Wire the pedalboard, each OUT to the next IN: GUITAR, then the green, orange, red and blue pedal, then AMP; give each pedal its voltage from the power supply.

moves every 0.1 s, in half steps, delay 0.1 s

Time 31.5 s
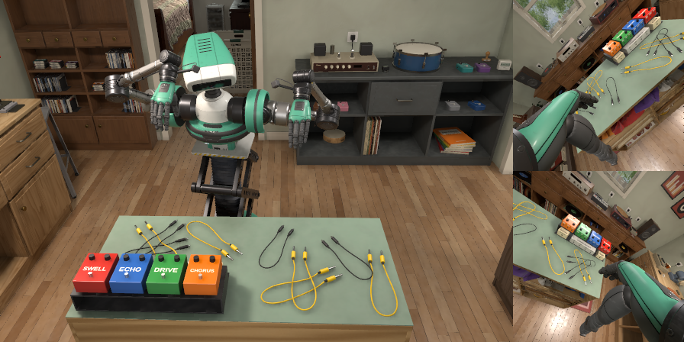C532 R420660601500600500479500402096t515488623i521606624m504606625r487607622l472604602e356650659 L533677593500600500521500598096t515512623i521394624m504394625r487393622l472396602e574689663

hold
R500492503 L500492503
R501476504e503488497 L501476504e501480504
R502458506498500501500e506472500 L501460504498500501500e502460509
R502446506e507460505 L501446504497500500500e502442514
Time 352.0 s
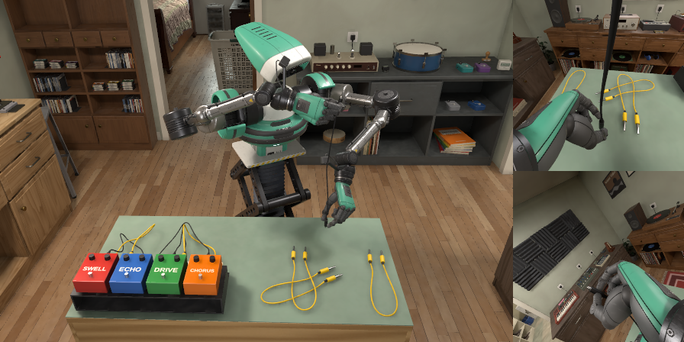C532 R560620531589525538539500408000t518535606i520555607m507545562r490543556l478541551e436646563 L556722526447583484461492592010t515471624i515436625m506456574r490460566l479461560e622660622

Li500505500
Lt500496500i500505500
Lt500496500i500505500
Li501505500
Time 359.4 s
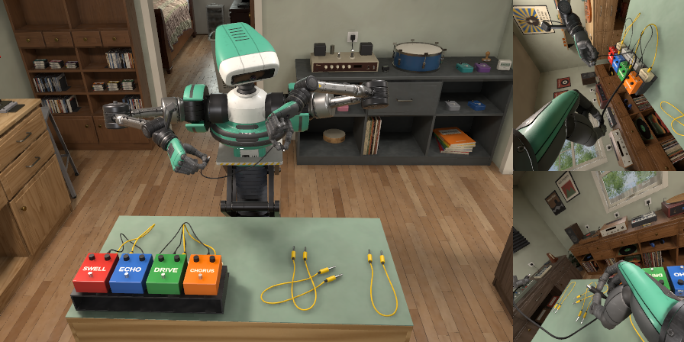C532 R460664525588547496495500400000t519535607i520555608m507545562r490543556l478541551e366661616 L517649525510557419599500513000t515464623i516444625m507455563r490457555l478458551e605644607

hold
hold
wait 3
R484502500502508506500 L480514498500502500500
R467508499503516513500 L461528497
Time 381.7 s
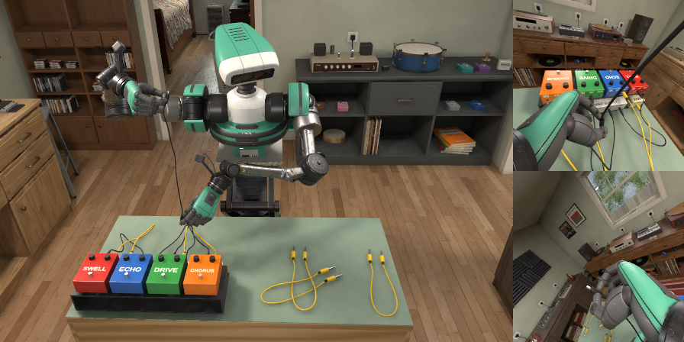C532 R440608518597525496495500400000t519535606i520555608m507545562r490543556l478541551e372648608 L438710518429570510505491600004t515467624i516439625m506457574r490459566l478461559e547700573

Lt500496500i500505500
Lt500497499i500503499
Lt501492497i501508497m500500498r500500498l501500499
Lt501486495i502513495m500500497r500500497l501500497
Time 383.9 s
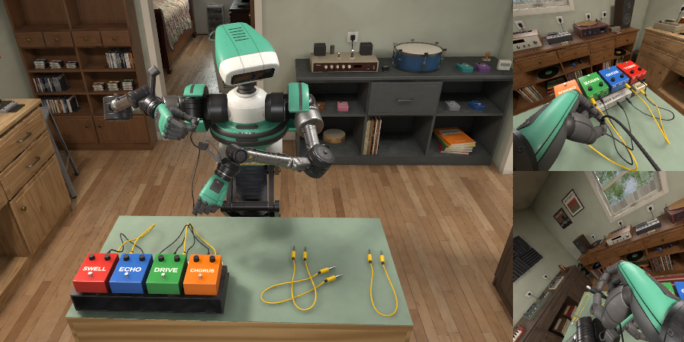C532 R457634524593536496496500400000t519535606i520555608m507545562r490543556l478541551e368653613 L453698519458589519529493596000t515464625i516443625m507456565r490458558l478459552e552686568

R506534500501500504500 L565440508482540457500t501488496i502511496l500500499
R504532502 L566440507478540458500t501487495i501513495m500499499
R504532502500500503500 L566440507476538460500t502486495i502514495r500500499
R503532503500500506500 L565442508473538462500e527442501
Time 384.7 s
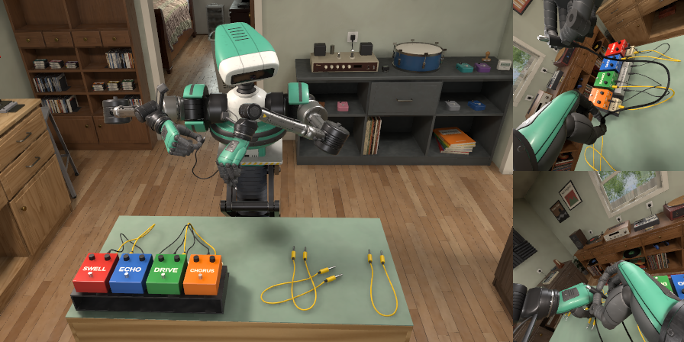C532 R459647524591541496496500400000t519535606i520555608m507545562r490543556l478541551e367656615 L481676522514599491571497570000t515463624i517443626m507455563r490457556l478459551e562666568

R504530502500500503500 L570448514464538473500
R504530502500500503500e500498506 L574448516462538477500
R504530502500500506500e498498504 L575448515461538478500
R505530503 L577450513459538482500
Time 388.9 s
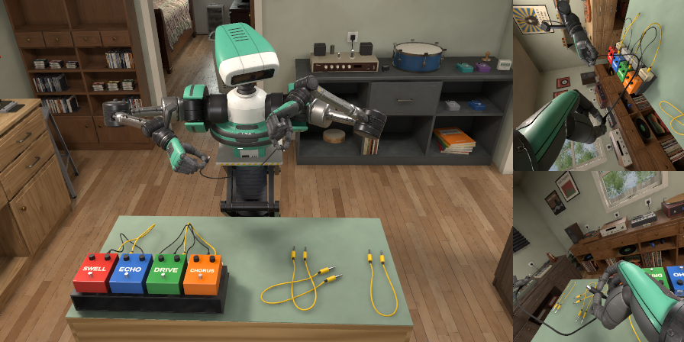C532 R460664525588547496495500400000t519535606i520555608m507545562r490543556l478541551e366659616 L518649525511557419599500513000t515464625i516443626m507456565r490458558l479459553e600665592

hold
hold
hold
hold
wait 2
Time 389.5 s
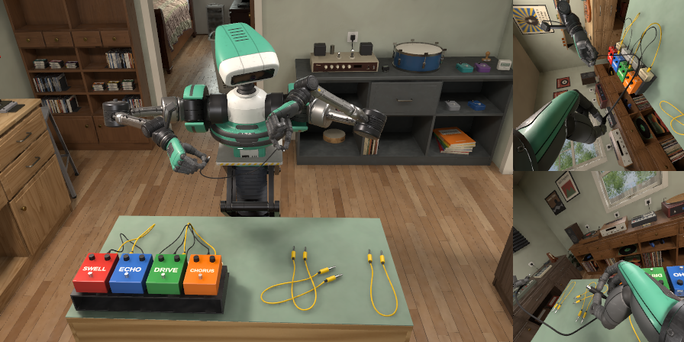C532 R460664525588547496495500400000t519535606i520555608m507545562r490543556l478541551e366659616 L518649525511557419599500513000t515464625i516443626m507456565r490458558l479459553e600665592

hold
Lt501494498
hold
hold
hold
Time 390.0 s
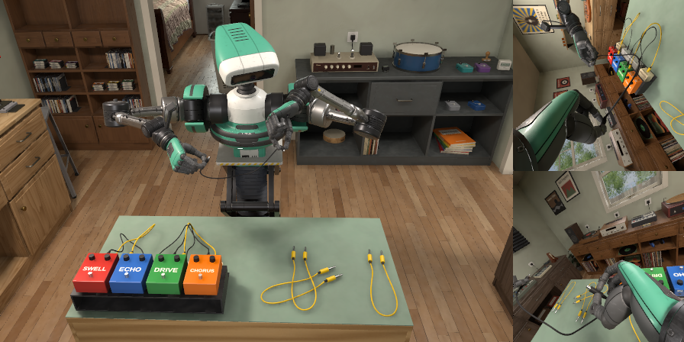C532 R460664525588547496495500400000t519535606i520555608m507545562r490543556l478541551e366659616 L518649525511557419599500513000t515463625i516443626m507456565r490458558l479459553e600665592

hold
hold
hold
hold
R486504499502508506500 L482512500500502500500
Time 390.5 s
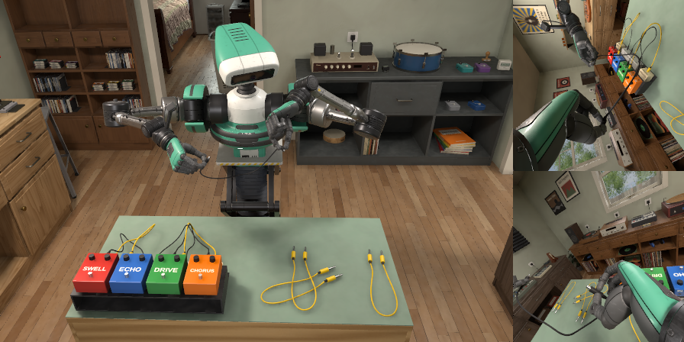C532 R460664525588547496495500400000t519535606i520555608m507545562r490543556l478541551e366659616 L518649525511557419599500513000t515463624i516443626m507456565r490458558l479459553e600665592

R470510499505514512500 L461528497503504500500
R453514498507522518500 L438544492503506500500
R444516495509528523500 L424552488503508500500
R437520493512532527500 L410560487500510500500
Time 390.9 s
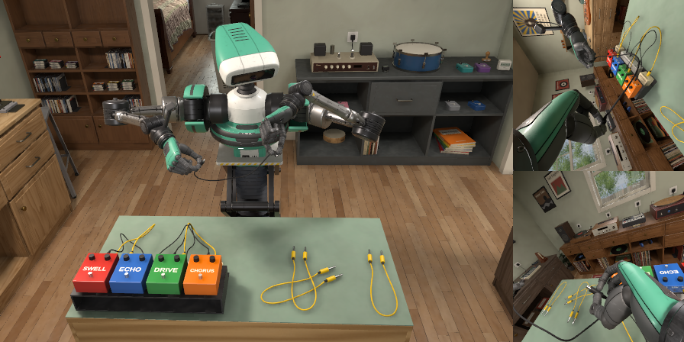C532 R455666525584554489486502401000t519535606i520555608m507545562r490543556l478541551e365659619 L510654525509558419599500511000t515463624i516443626m507456565r490458558l479459553e597667588

R434522493515534527500 L405566487501510502500t501493497i501508497m500500499r500499499
R431522493518536527500e501484504 L400570488501510502500t501491497i501509497l500500499
R430520491522536526500 L402570489503508500500t502490496i502510496m500499498r500499498
R430520491524536525500 L403566488503510500500t502488496i502511496l500499499
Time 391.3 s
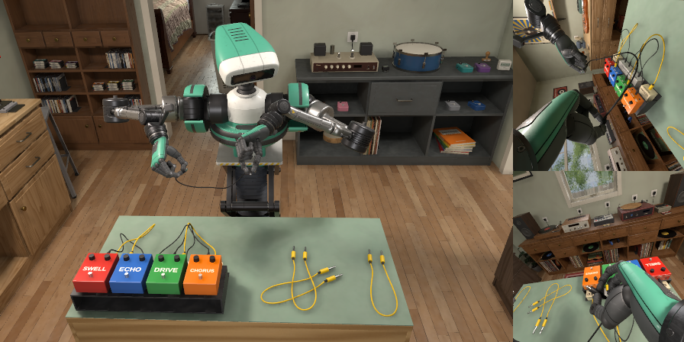C532 R438671522565572476458508410000t519535606i520555608m507545562r490543556l478541551e365656621 L487670521503560420600500503000t515463624i516443625m507456565r490457558l479459552e582674577

R430524491525536523500 L403568488503510500500t501487496i502512496
R428526493525536520500 L402566489501510502500t501486495i502513495l500500499
R428526493527536519500 L400566490501510502500
R427526491528534518500 L400566490501510502500e425522480
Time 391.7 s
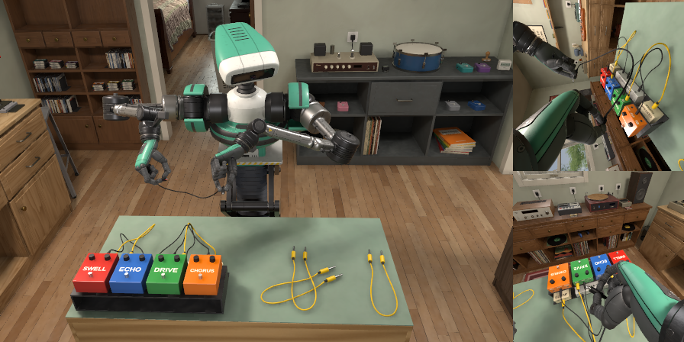C532 R422677520547585475434515426000t519535606i520555608m507545562r490543556l478541551e366654617 L466684519497562421600500497000t515463624i516444625m507455563r490457556l478458551e567680571

R430526489531534515500e518478469 L400568490501510502500m500500499
R429528487532536512500 L402568489501510502500
R429526487532536510500 L403570488503510500500
R427528488532536507500 L403570491503510500500
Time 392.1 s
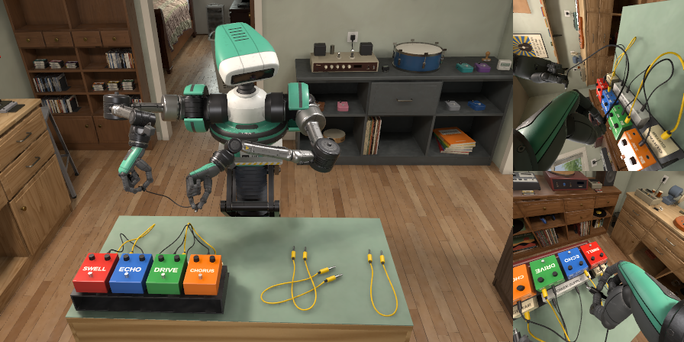C532 R406683518533593485416521450000t519535606i520555608m507545562r490543556l478541551e370650611 L445699516492563423599500490000t515463624i516444625m507455563r490457556l478459551e550685568

R429532487531534505500 L404570492501510502500
R437540485527530504500 L416582490500508500500
R452548483521524500500 L434596488500506500500
R473554481511512501500e515506474 L463604484t501492497e462524514
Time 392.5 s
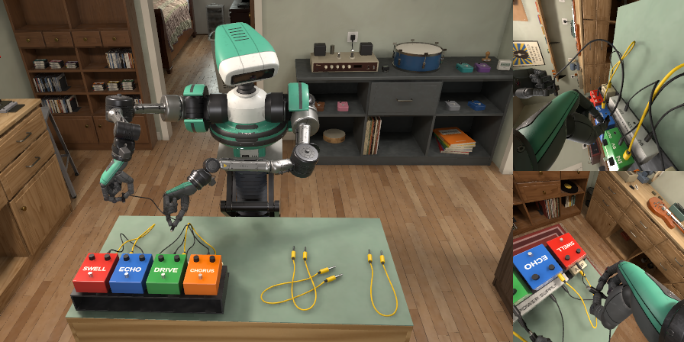C532 R391691516528596498407527476000t519535606i520555608m507545562r490543556l478541551e375651603 L426716514488565425599499484000t516458622i517448624m507455562r490457556l478459551e533690570

R490558482504504502500e510508484 L489604481500502503500e484518509
R498552486 L509588479t500501502i500499502m499502512r500503510l501502509e496518508
R498544488 L517566477e501520507
R501532492 L519534476t500499501i500501501
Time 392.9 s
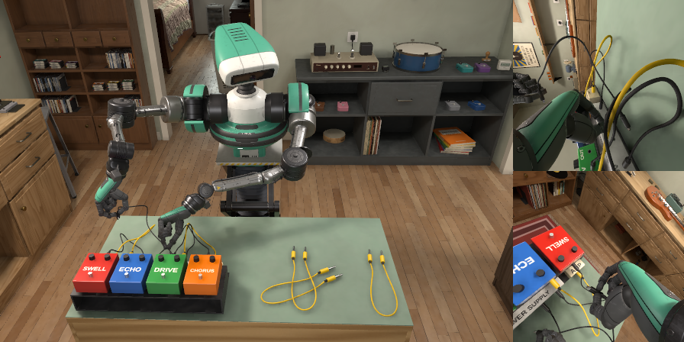C532 R389702512528596501406528481000t519535606i520555608m507545562r490543556l478541551e376652600 L423734511487565425599500483000t515459623i517447625m507456565r490458559l478460553e531693572

R500526494 L519516476l500500502
R500512497 L511502482t500493498i501509497m500499499r500499499l500500499
L505500493t501487495i502514494m500500497r500500497l500500497
Lt502485495i503515494r500500497l501500497
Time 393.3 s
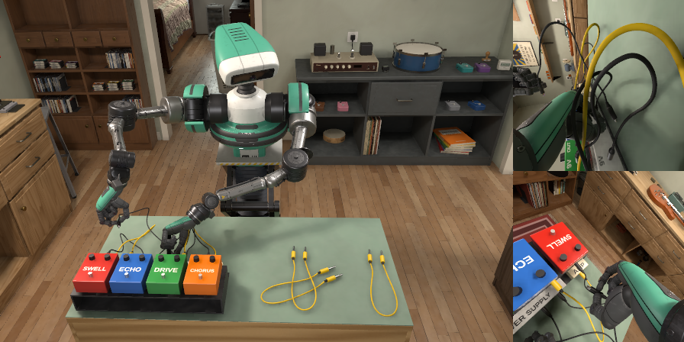C532 R388707511528596500406528480000t519535606i520555608m507545562r490543556l478541551e377654599 L426739506486565425598501483000t515459624i516448626m506457574r490460566l479461559e531694572

Lt502486495m500500497r500500497l501499497
Lm500500497r500500497
Lm501500497l500500498
Lt501491496i500511495m500500499r500500499
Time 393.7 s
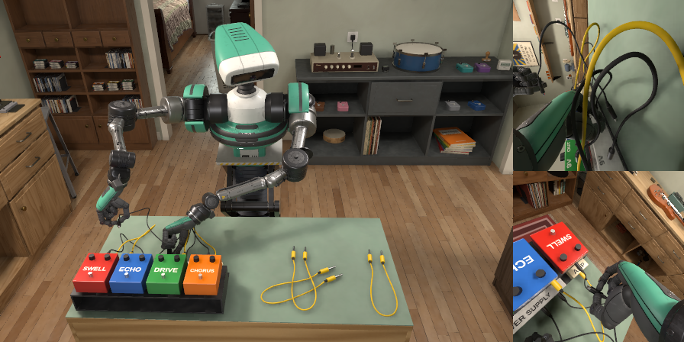C532 R388707511528596500406527480000t519535606i520555608m507545562r490543556l478541551e377654599 L426739506486565425598501483000t515458624i519449626m506457569r490460561l479460555e531694572

Lt500503499i498499499m500500503r500500502l500500502
Lt500514500i498486500m500500505r500500504l500500503
Lt500516500i498483500m500500505r500500504l500500503
Lt500513501i498486501
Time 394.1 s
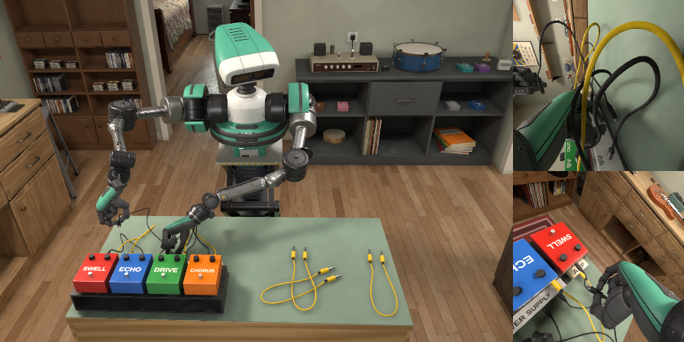C532 R388707511528596500406527480000t519535606i520555608m507545562r490543556l478541551e377654599 L426739506486565425598501483007t515469624i517438625m506457573r490460564l479460558e531694572

Lt500507500r500500502l500500502
Li499498500
Lt500501500l500501501
hold
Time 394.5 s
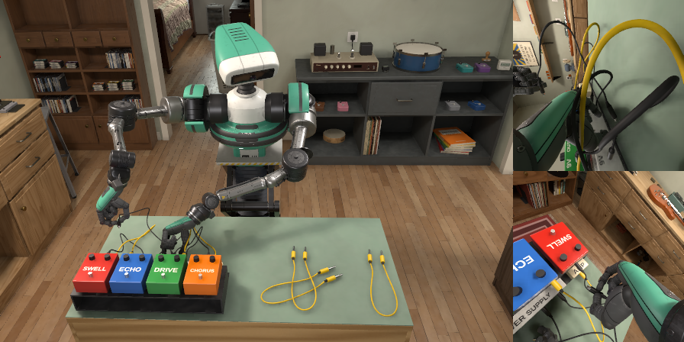C532 R388707511528596500406527480000t519535606i520555608m507545562r490543556l478541551e377654599 L426739506486565425598501483016t515476624i515432625m506457574r490460566l478460559e531694572

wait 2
Lt500499500i500501500
L501496504t500494500i500506500
L502492509i500507500
L502488514t500495499i500505499m500500499r500500499
L500486521t500501500i500498500m500499500r500499500
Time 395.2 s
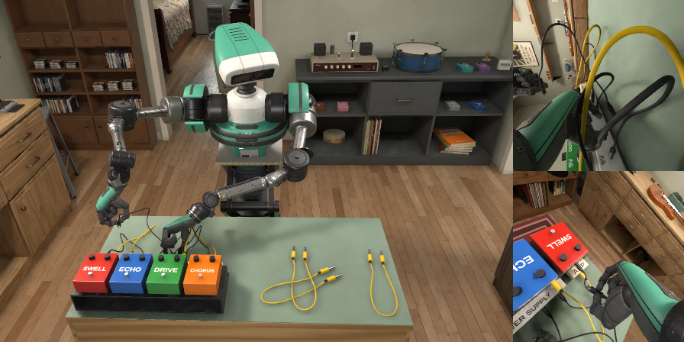C532 R388707511528596500406527480000t519535606i520555608m507545562r490543556l478541551e377654599 L426738507486565425598501483008t515471624i516437625m506457574r490460566l478461559e532694572

L504482526t500505500i500494500
L505480530
L504474541
L503466553i499498500m500501500
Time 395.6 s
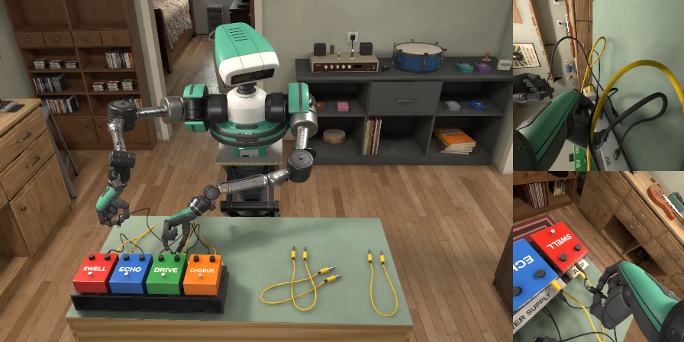C532 R388707511528596500406527480000t519535606i520555608m507545562r490543556l478541551e377654599 L427734514486565425598501483015t515474624i516432625m506456574r490459566l478461559e537695571

L502442548
L500416534
L498402520
L499404511r500501500
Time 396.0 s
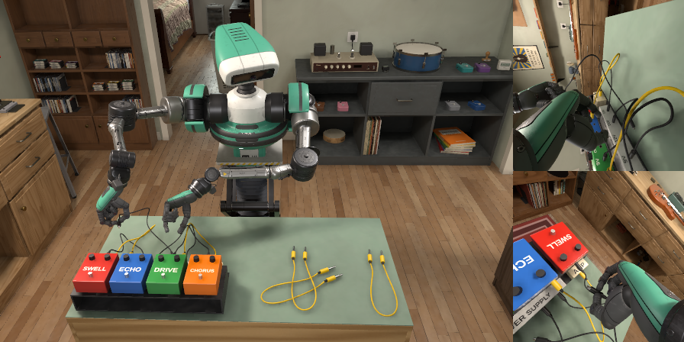C532 R388707511528596500406527480000t519535606i520555608m507545562r490543556l478541551e377654599 L427720522486564425598501483016t515475624i515431625m506457574r490459566l478461559e539693570

L500422506
L500444506e498464491
L500468503e498476494
L500486500
